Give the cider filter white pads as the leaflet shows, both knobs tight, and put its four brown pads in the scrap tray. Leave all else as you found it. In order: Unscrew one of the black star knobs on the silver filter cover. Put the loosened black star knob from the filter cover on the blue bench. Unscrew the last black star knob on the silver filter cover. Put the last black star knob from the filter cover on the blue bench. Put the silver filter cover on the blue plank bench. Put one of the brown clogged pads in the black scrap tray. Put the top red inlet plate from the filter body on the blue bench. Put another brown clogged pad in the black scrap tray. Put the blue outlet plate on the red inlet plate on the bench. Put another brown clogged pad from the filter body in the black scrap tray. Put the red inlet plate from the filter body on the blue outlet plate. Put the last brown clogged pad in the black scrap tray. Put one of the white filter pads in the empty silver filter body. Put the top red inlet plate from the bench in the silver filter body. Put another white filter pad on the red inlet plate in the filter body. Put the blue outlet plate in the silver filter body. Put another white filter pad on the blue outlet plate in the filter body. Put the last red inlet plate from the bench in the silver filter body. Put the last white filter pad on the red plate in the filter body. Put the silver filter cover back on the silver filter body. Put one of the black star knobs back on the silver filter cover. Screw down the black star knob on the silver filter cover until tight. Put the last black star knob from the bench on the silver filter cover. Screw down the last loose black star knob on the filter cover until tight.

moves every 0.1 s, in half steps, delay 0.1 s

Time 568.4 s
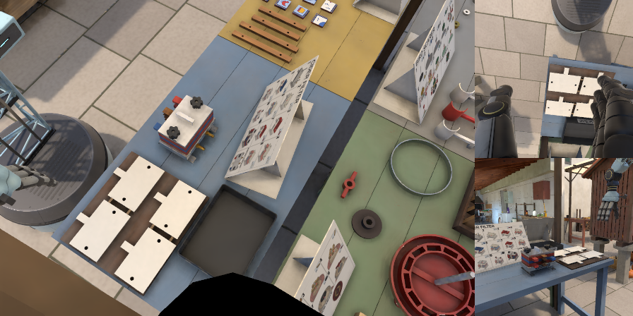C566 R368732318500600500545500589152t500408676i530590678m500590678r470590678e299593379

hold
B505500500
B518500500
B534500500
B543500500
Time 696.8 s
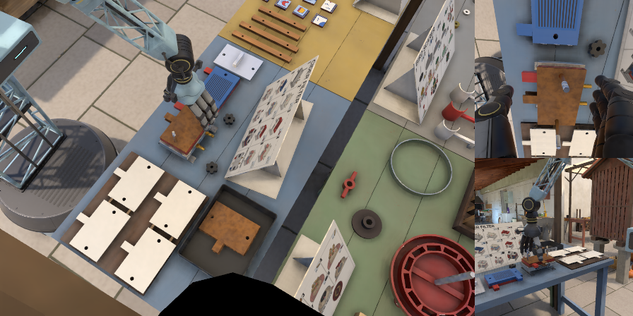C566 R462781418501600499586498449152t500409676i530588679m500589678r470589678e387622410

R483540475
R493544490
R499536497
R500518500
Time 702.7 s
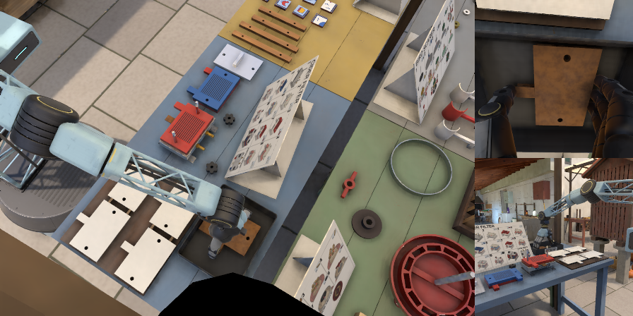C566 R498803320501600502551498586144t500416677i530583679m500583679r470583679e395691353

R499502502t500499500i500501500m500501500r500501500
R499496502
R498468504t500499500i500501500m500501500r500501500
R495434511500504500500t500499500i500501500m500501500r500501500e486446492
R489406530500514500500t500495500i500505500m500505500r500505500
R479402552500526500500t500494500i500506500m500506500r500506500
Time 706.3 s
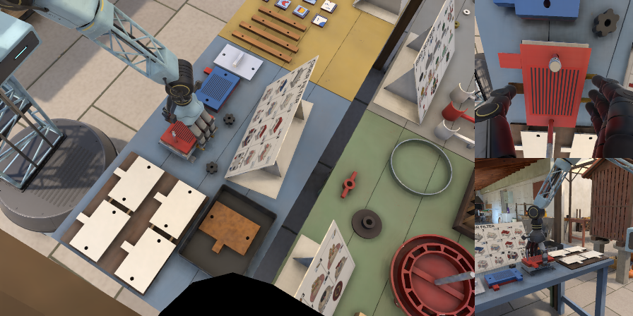C566 R462791410499600500586501448136t500417675i530576678m500576678r470576678e392630404

Ri500489500m500489500r500490500
Ri500489500m500489500r500489500
Ri500488500m500488500r500489500
Rt500509501i500499500m500499500r500499500
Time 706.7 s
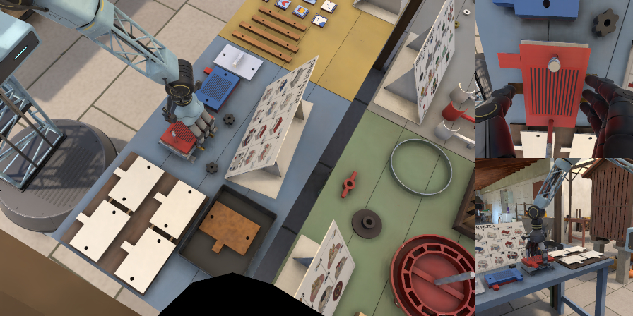C566 R463791410499600500586501448126t500413676i530563678m500563678r470563678e392630404

Rt500518503i500498501m500498501r500498501
Rt500526503i500494501m500494501r500495501
Rt500530502i500487500m500487500r500488500
Rm500488500
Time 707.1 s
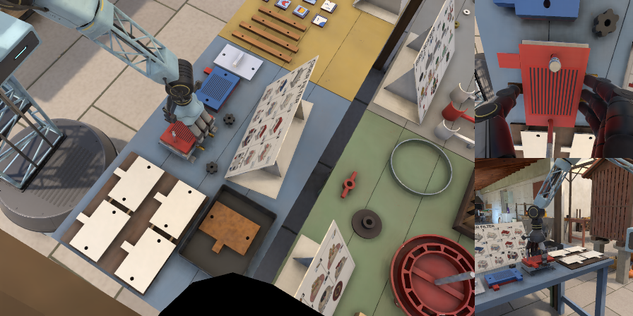C566 R463791410499600500586501448114t500424677i530561678m500561678r470561679e392630404

Rt500523499i500486499m500486499r500486499
Rt500523499i500485499m500485499r500486499
hold
hold
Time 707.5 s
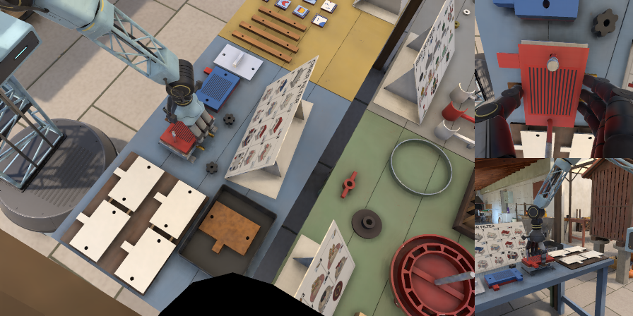C566 R463791410499600500586501448104t500430676i530558678m500558678r470558678e392631404

R497498501
R497486501
R497468501t500521501i500487500m500487500r500488500
R497444501i500488500m500488500r500489500
R497428501t500520501
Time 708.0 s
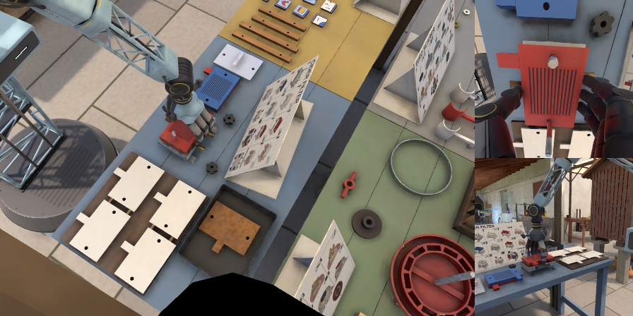C566 R463786410500600500586500448104t500430676i530558678m500558678r470558678e390627404

R499422502
R498422504
R499432502e468466494
R497444501
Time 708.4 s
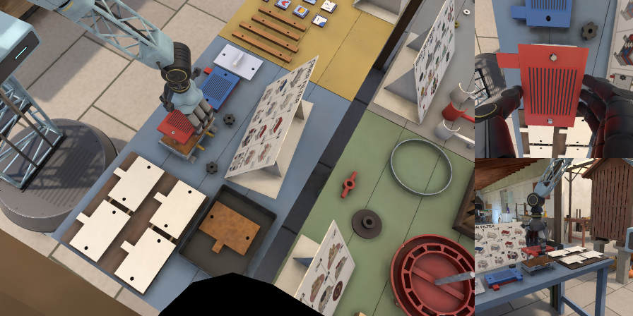C566 R463771410500600500586500448105t500430676i530558678m500558678r470558678e382619404

R497468501
R500486500
R500498500
hold
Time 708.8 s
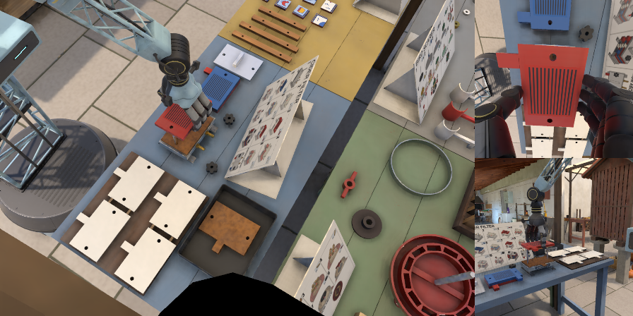C566 R463767410500600500586500448105t500430676i530558678m500558678r470558678e380617404

hold
hold
R513488525
R526476554
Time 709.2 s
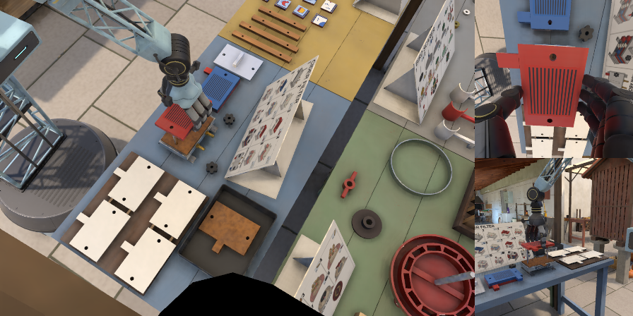C566 R463766411499600500586501448105t500430676i530558678m500558678r470558678e381617405

R544468588
R554472603
R559486612
R557502611
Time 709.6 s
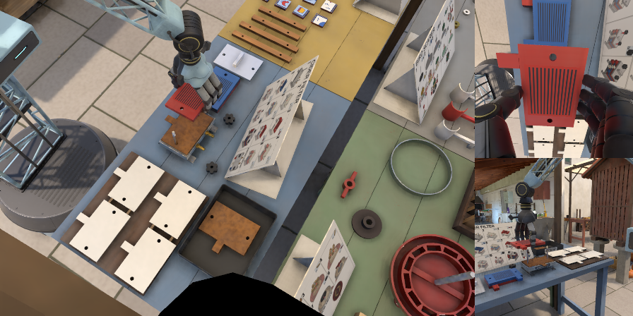C566 R474761431499600500586501448105t500430676i530558678m500558678r470558678e385619415

R553528607
R551550597
R541572584
R534584570501498498500
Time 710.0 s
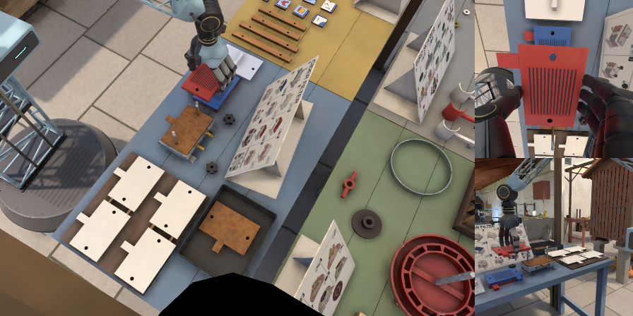C566 R484770451499600500586501448105t500430676i530558678m500558678r470558678e395631427

R525592551
R518594532e540568518
R511590516
R504578506
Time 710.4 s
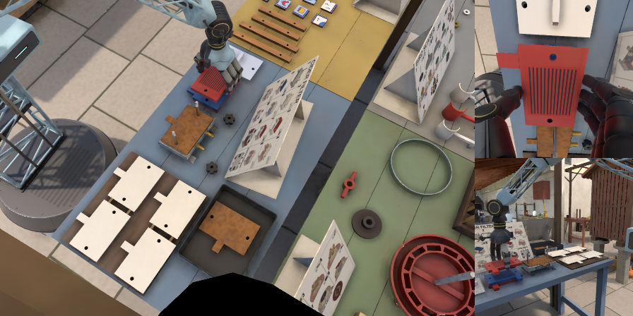C566 R488789459499600500586501449105t500430676i530558678m500558678r470558678e404646432

R499556502
R498536499
R499516497
hold
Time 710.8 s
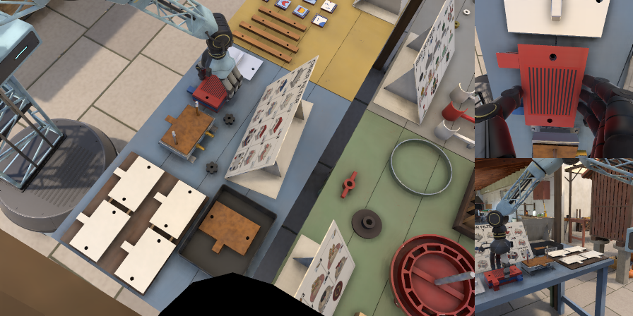C566 R488797459499600500586501449105t500430676i530558678m500558678r470558678e406651433

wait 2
Rt500516501i500494500m500491500r500494500
Rt500506503i500506501m500501502r500507501
Rt500490503i500539496m500512503r500542494
Rt500478500i500556486m500527501r500550490
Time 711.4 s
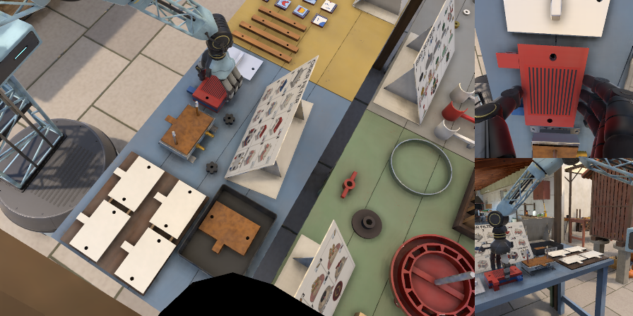C566 R488797459499600500586501449107t500430677i530561679m500560679r470562679e406651432

Rt500480499i500551482m500528498r500554480
Ri500533481r500530484
Rt500495499i500516488r500517487
R500500500t500495498
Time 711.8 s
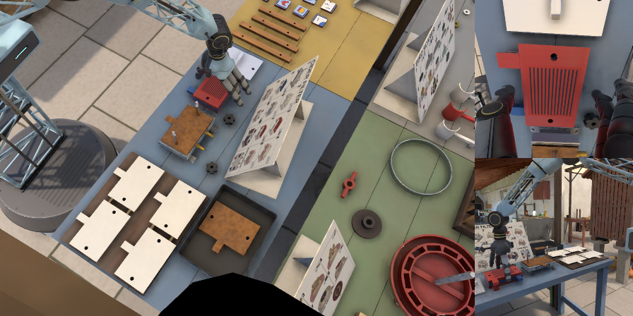C566 R488798459500600500586500449152t500411677i530619661m500589678r470620662e406651433

Rt500497499
R500480500500502500500t500502499m500497500
R499444497t500506500m500493500r500506495
R488410488500514500500t500509500m500490500
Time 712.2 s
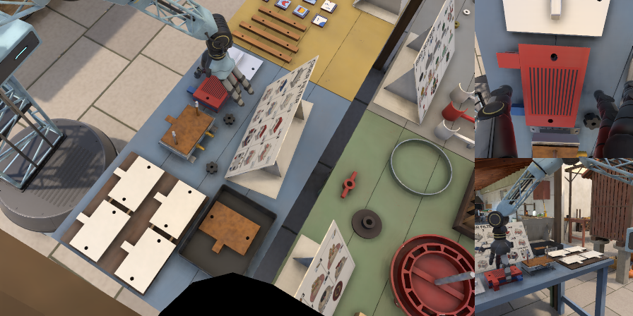C566 R488795459500600500586500448152t500410676i530624657m500588678r470619662e405648432

R471394472500534500500t500510500m500489500
R450394451498558499500t500510499m500489499
R429400433498580499500t500508499m500489499
R415418420498594499500t500507500m500490500
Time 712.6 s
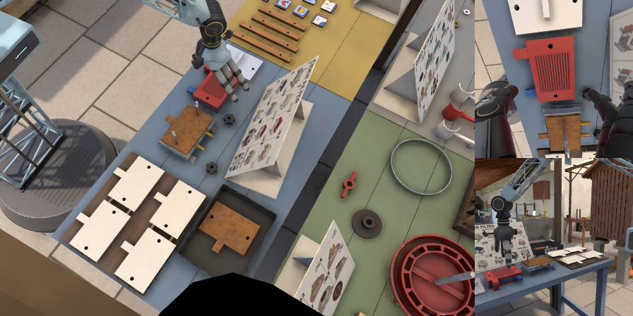C566 R481775452501600500568499426129t500421676i530624657m500574678r470625657e392628432

R410442413497602501500t500506500m500490500e426416500
R407468410497602503500t500507500m500489501
R405490409497600503500t500508499m500488500
R410506413497592503500t500508499m500488500
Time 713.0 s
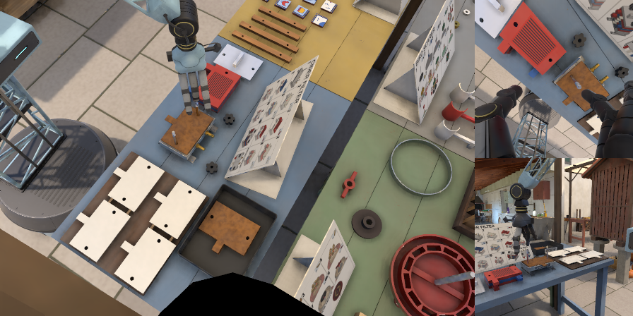C566 R463765435501600498504498400109t500429676i530624657m500561678r470625657e379613432

R417518421497584503500t500508500m500489500
R437524439497564503500t500508500m500489497
R460526462497538503500t500509500m500488492
R482520481499518502500t500510500m500488487
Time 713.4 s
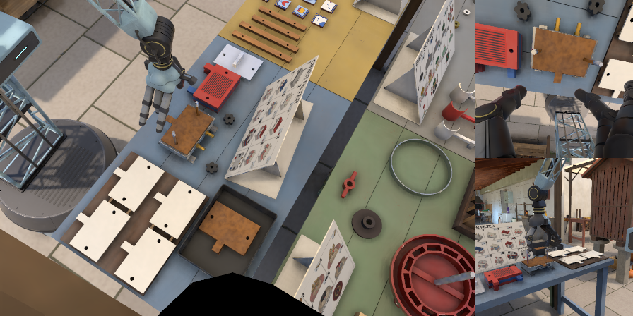C566 R448768421499600497453497412087t500437676i530624657m500547677r470625657e375610433

R494512493t500510500m500489485
Rt500510500m500490489
Rt500510496m500491494
R500500500t500510491m500497498
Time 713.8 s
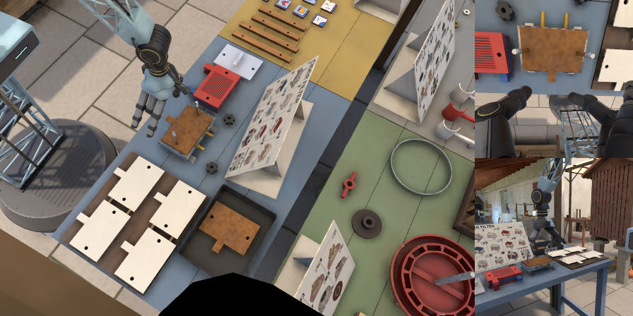C566 R447770419498600497448496414061t500448676i530624657m500533661r470625657e376611433

Rt500511487m500497500
Rt500511485
Rt500510489
Rt500508495
